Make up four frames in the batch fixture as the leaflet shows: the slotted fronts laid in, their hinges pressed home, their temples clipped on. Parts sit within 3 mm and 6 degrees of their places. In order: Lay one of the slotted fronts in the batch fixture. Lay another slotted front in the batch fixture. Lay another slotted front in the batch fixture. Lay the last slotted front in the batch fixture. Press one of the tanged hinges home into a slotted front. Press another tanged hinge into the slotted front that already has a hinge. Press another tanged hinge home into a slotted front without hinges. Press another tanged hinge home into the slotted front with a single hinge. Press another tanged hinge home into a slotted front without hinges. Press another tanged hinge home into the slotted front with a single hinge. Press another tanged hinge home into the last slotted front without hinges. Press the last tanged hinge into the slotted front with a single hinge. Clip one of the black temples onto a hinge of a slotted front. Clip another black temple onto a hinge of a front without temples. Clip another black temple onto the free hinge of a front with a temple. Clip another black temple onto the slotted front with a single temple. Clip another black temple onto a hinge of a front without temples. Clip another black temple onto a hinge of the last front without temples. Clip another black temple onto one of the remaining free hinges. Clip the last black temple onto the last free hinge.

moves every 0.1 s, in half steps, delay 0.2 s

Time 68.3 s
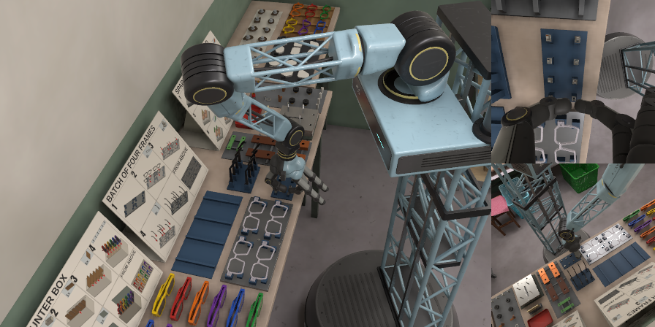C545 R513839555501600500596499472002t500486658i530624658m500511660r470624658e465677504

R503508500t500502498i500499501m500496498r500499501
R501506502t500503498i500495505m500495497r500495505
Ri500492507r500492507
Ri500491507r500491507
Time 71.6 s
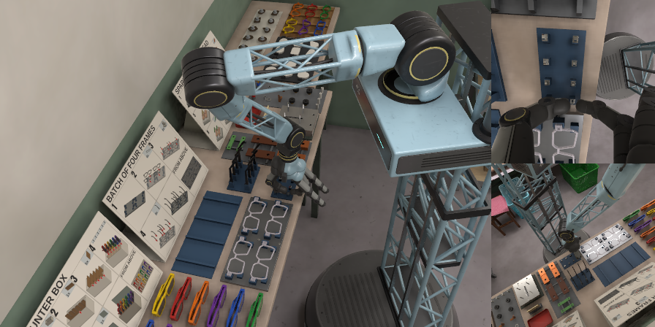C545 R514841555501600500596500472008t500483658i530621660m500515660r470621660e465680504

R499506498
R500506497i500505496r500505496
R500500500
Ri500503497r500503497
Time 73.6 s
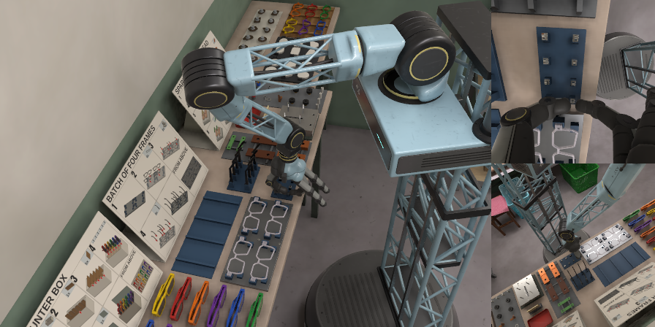C545 R514841555500600500596500472005t500485658i530625656m500513661r470625656e465680503

Rt500504500m500496500
Rt500501499i500498501m500497498r500498501
Rt500502498i500493506m500496497r500493506
Ri500493506r500493506
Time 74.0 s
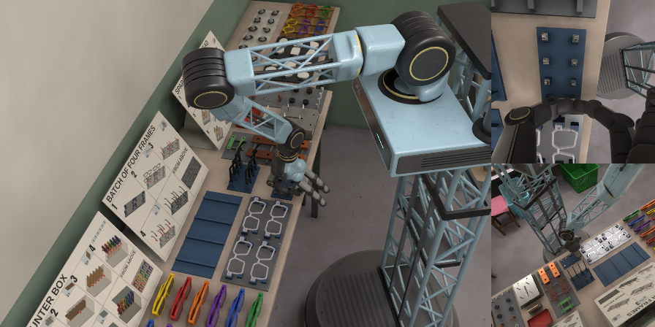C545 R513841555500600500596500472000t500489659i530625657m500508661r470625657e465680504

Rt500503498i500493506m500495498r500493506
Rt500504498i500492506m500494497r500492506
Ri500492506r500492506
Ri500492505r500492505
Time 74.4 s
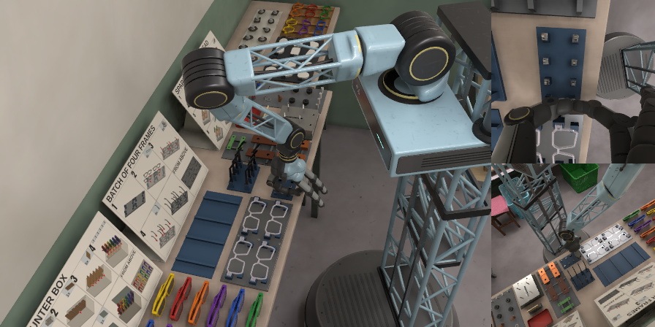C545 R514841555501600500596500472000t500488658i530617663m500508660r470617663e465680504

Ri500492505r500492505
Ri500492505r500492505
Ri500492505r500492505
Ri500492505r500492505
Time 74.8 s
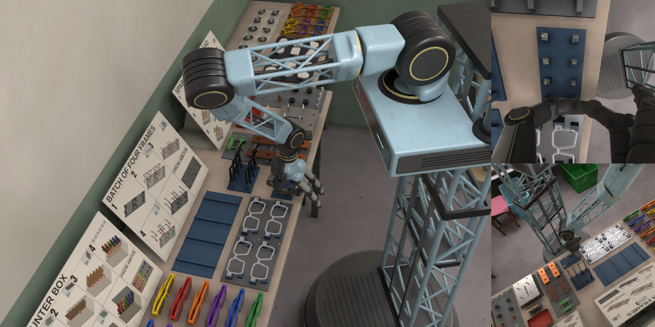C545 R514841555501600500596500472000t500489658i530608669m500508660r470608669e465680504

Ri500492504r500492504
R500496500
R500492500
R500486500i500497501r500497501
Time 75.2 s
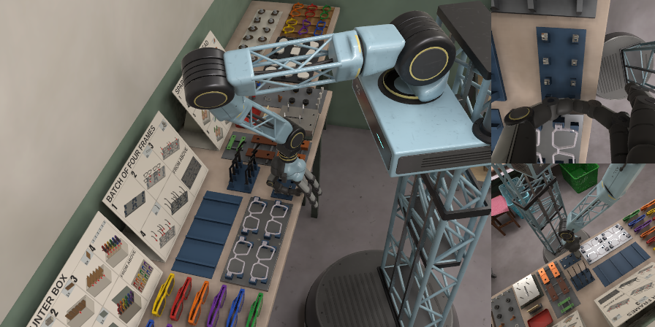C545 R514841555501600500596500472000t500489658i530599675m500508660r470599675e465680504

R500484500
R497482500
R497482500
R497484500
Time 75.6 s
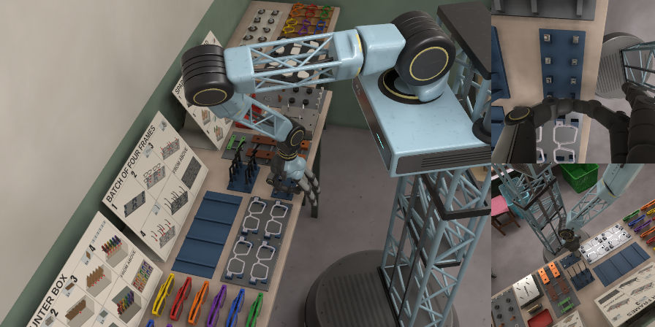C545 R513838555500600500596500472000t500489658i530595676m500508660r470595676e465678503

R500488500
R500494500
hold
hold
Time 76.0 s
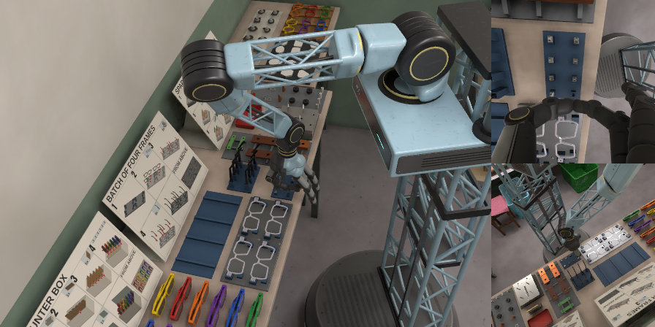C545 R513835555500600500596500473000t500489658i530595676m500508660r470595676e465674503

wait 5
R496500495
R491500489
R486500481
R480502475
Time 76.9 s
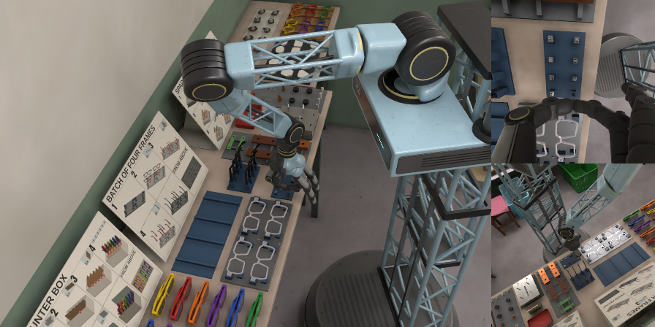C545 R513835554500600500596500473000t500489658i530595676m500508660r470595676e465674503

R475500469
R473498466
R473498466
R478500472499500498500
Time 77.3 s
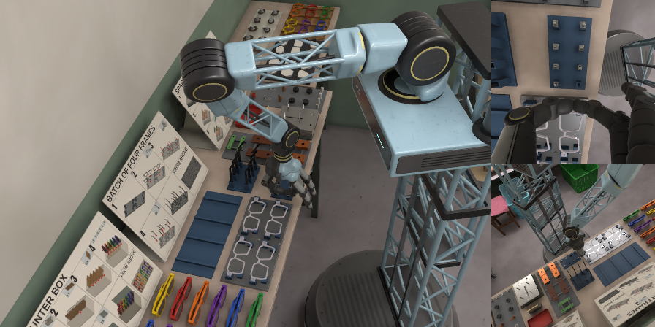C545 R508835549501600500596500472000t500489658i530595676m500508660r470595676e466671499

R486506483
R491510492
R496508495498500501500
hold
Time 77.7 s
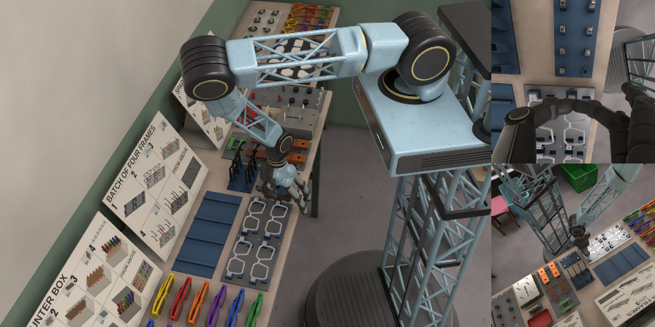C545 R505836544501600500596499472000t500489658i530595676m500508660r470595676e467668497

hold
hold
hold
hold
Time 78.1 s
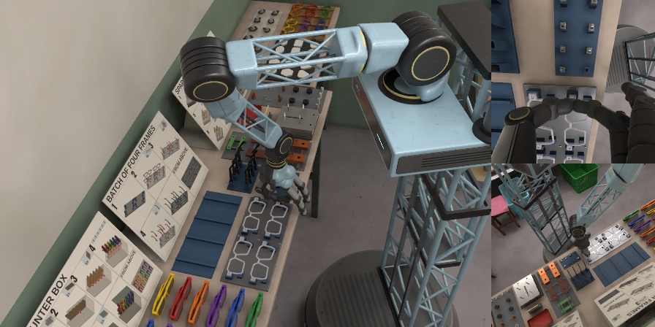C545 R504837544501600499596499472000t500489658i530595676m500508660r470595676e467669497

Rt500504497m500495498
hold
hold
hold
hold
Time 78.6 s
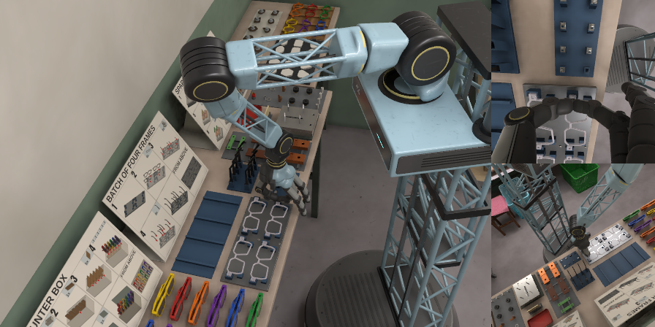C545 R504837544501600499596499472000t500489658i530595676m500508660r470595676e467669497

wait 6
R499502498
hold
hold
R500502500
hold
R502504499
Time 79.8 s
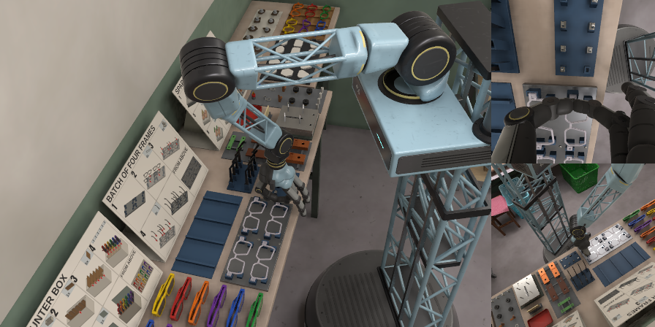C545 R504837544501600499596499472000t500489658i530595676m500508660r470595676e467669496

hold
hold
hold
hold
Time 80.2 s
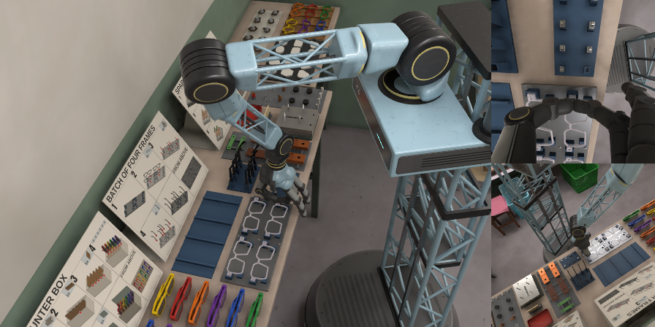C545 R504838543501600499596499472000t500489658i530595676m500508660r470595676e467670496

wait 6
R501502502
R500504500
hold
hold
R500502500
hold
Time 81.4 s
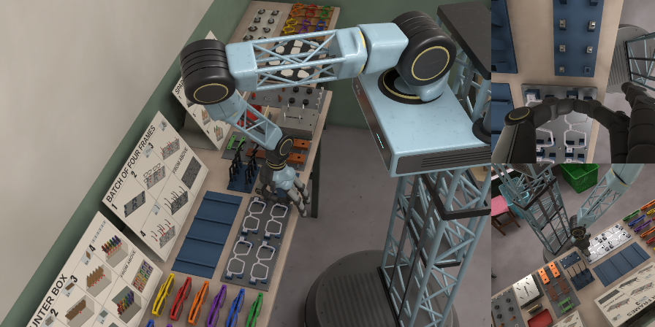C545 R504838543501600499596499472000t500489658i530595676m500508660r470595676e467670496

hold
R500500500
hold
hold
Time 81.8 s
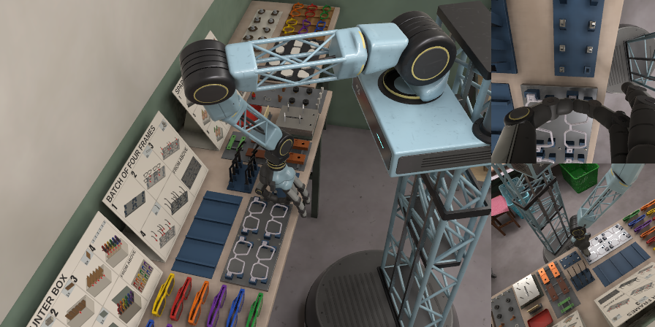C545 R504838543501600499596499472000t500489658i530595676m500508660r470595676e467670496

hold
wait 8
R500498500
hold
R500496500
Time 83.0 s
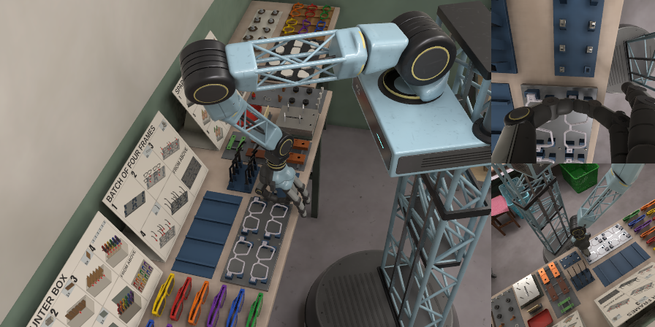C545 R504838543501600499596499472000t500489658i530595676m500508660r470595676e467670496

hold
hold
hold
hold
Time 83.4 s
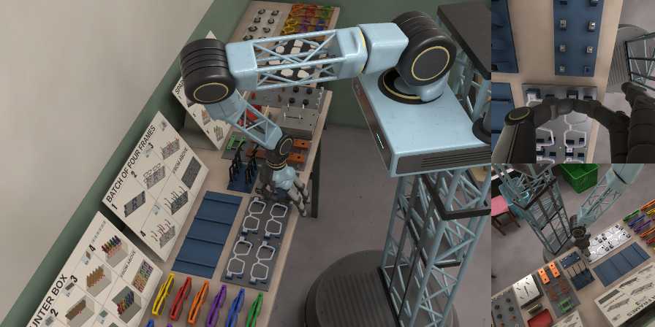C545 R504838543501600499596499472000t500489658i530595676m500508660r470595676e467670496

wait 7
R502502499
hold
hold
R500500500
hold
hold
Rt500502499m500497499
Rt500501500m500499500
Rt500499500m500501500
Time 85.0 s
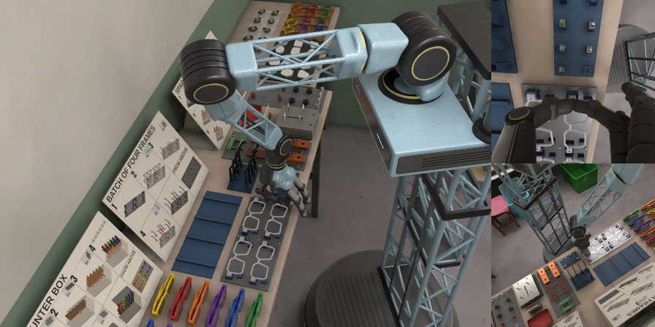C545 R504838543501600499596499472000t500489658i530595676m500508660r470595676e467670496

hold
Rt500498500m500502500
Rt500498500m500502500
Rt500495500i500505497m500506500r500505497
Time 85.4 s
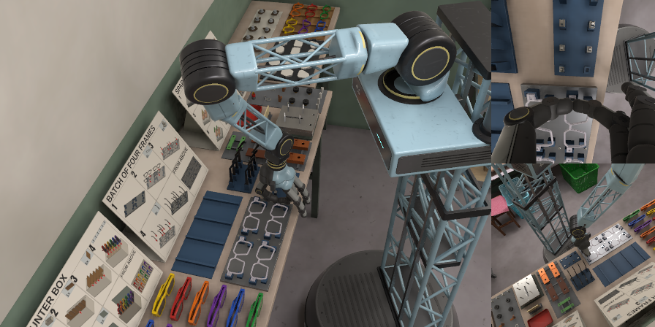C545 R504838543501600499596499472000t500488658i530595676m500508660r470595676e467670496

Ri500516492m500506500r500516492
Ri500517491r500517491
Ri500520487r500520487
Ri500515489r500515489
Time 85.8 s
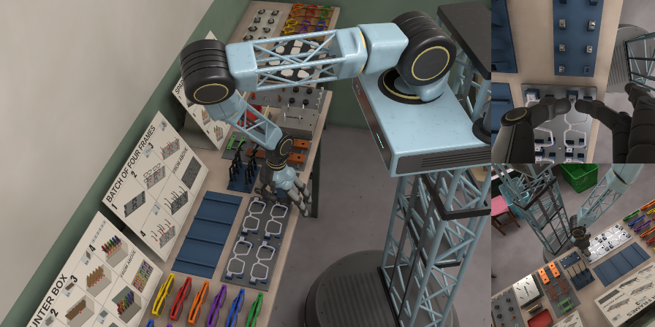C545 R504838543501600499596499472006t500484658i530604672m500514660r470604672e467670496

Ri500512490r500512490
Ri500508494r500508494
hold
hold
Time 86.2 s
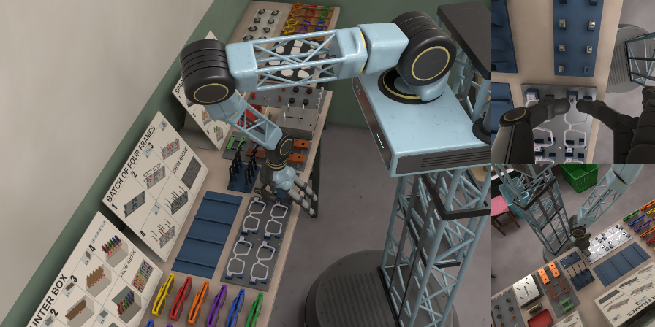C545 R504838543501600499596499472009t500483658i530621659m500515661r470621659e467670496

R501490502
R503482503
R506478513
R515482527
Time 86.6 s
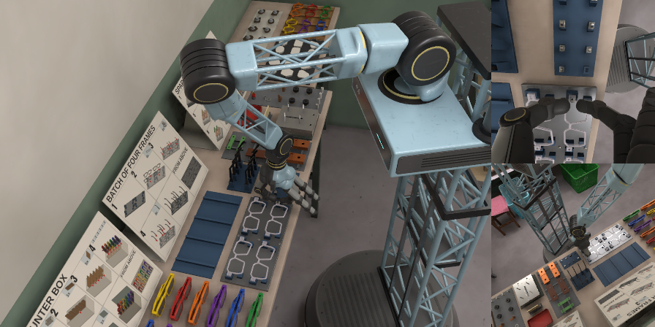C545 R504837543501600499596499472009t500483658i530625657m500515661r470625657e467670496

R525488547
R534496560
R535502565
R537504563
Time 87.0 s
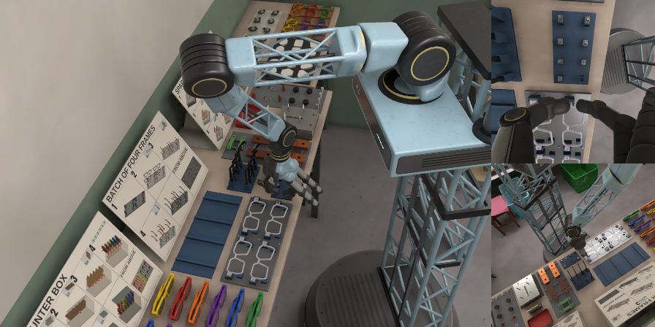C545 R508834550501600499596499472009t500483658i530625657m500515661r470625657e466668499

R529508552
R523514538
R513522521
R505522506
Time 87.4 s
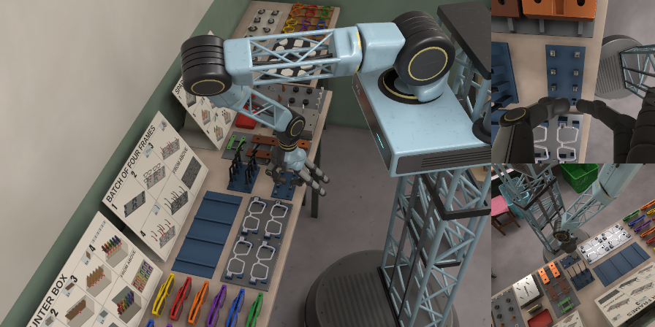C545 R514835561501600499596499473009t500483658i530625657m500515661r470625657e465674509

R500516500502500499500
Re500500503
R500500500
hold
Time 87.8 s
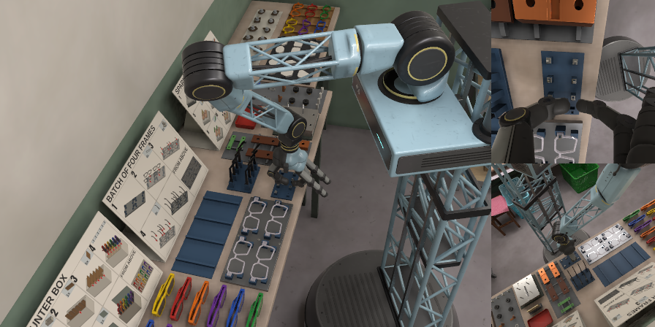C545 R515839563501600499596499472009t500483658i530625657m500515661r470625657e465680511

hold
hold
hold
hold
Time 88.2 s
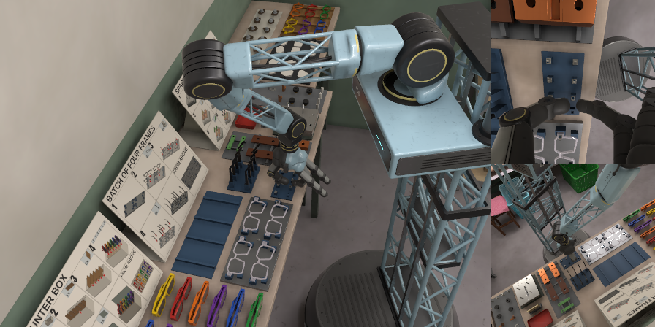C545 R515839563501600499596499472009t500483658i530625657m500515661r470625657e465679511

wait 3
R500502500
R502506499
R503508500
R503510500
R501510502
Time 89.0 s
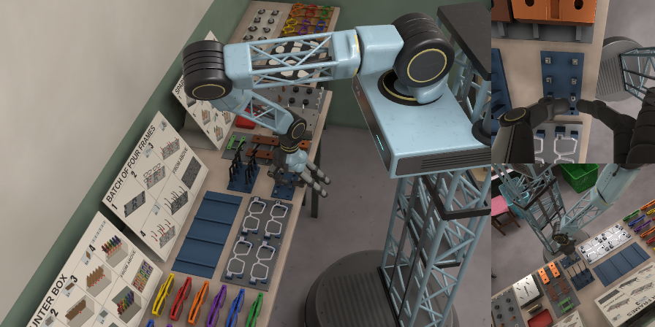C545 R516839563501600499596499472009t500483658i530625657m500515661r470625657e465680511

R500508500
hold
hold
hold
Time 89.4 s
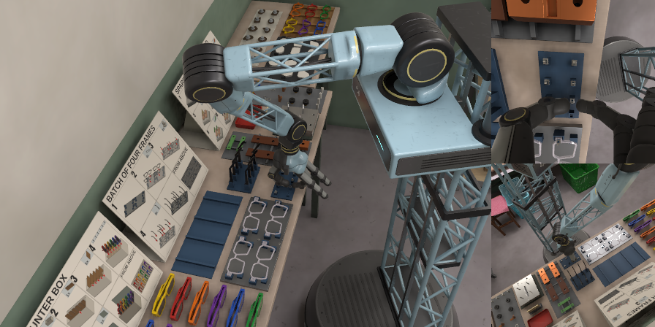C545 R516841563501600499596499472009t500483658i530625657m500515661r470625657e465682511

Rt500504500m500496500
Rt500505500m500494500
Rt500505500
Rt500504500m500494500
Rt500504500
Rt500500499m500498498
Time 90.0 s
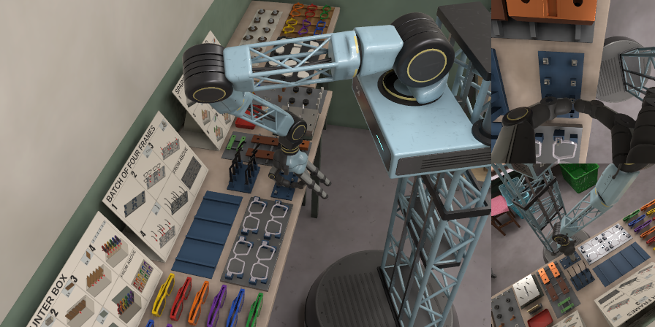C545 R516841563501600499596499472001t500487658i530625657m500510661r470625657e465682511

Rt500502498i500498502m500496497r500498502
Ri500494505m500495497r500494505
Rt500503498i500492507r500492507
Ri500491507m500495497r500491507
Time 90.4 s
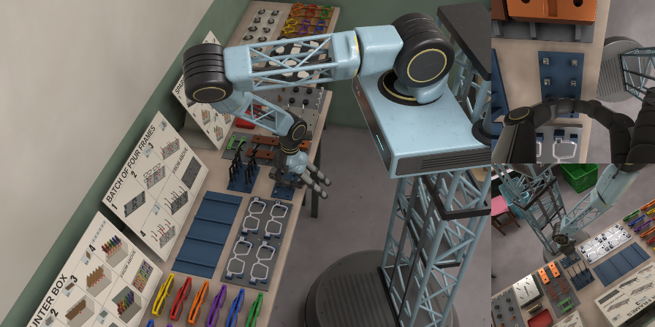C545 R516841563501600499596499472000t500488658i530624657m500508660r470624657e465682511

Ri500492506r500492506
Ri500492506r500492506
R500492500i500492505r500492505
R500482500i500492505r500492505
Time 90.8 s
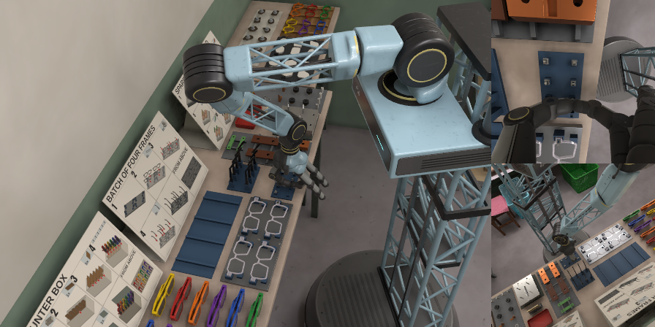C545 R516841563501600499596499472000t500488658i530614665m500508660r470614665e465682511

R499470498
R495466491i500494503r500494503
R488472474i500494503r500494503
R479486455
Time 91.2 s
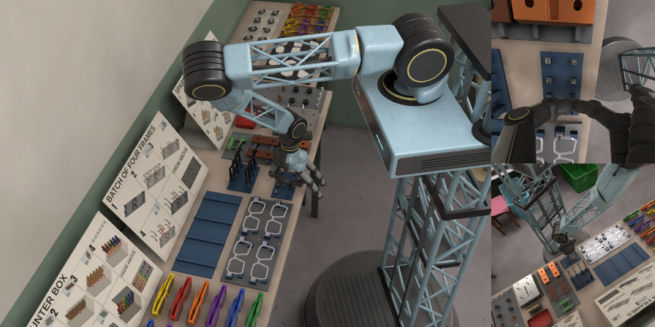C545 R516838563501600499596499472000t500488658i530606671m500508660r470606671e465679511

R475494435i500494503r500494503
R474498425
R469498413e514468437
R465502406i500497501m500495498r500497501
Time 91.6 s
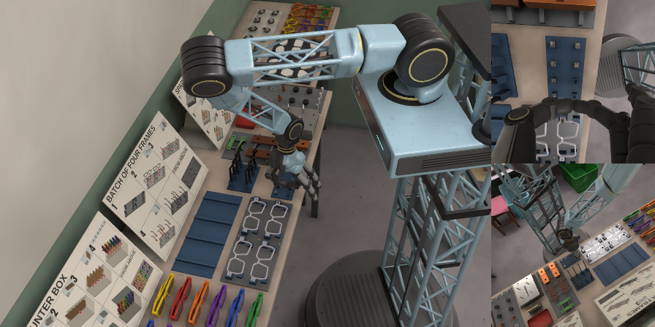C545 R512834555501600499596499472000t500488658i530600674m500508660r470600674e465672504

R460500400
R460498400
R464496407
R469494416
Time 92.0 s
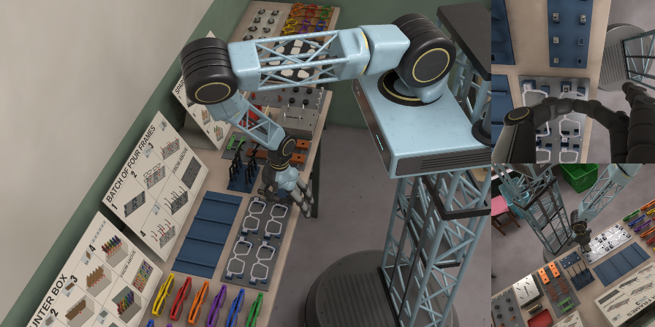C545 R505834537501600500596499472000t500488658i530595676m500508660r470595676e469665490

R471496427
R473500436
R480506446e510490481
R484508461e507496486
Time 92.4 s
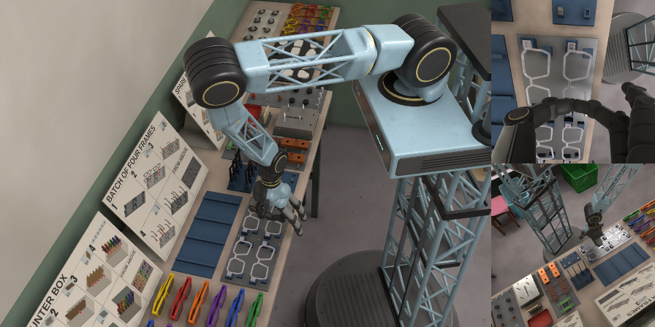C545 R498833519501600500596499472000t500488658i530595676m500507660r470595676e473658479

R492514478498500501500e501508492
R496518493
R498512501
hold
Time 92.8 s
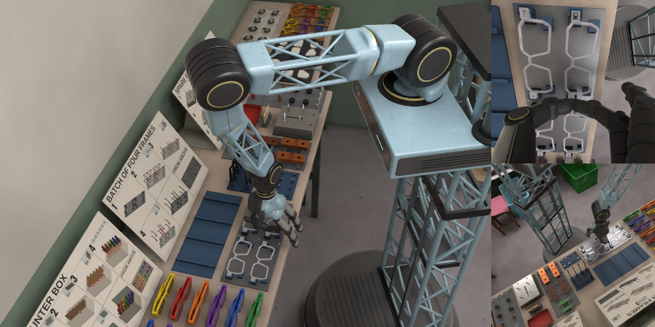C545 R495835511501600499596499472000t500488658i530595676m500507660r470595676e475658475

R500500503
hold
hold
hold
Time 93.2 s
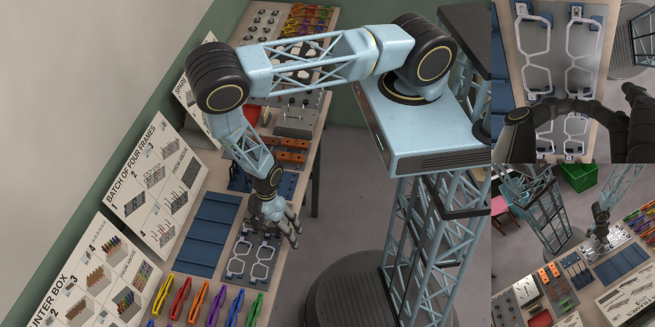C545 R495837511501600499596499472000t500488658i530595676m500507660r470595676e474659475

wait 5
R500502500
R499504498
hold
R500502500
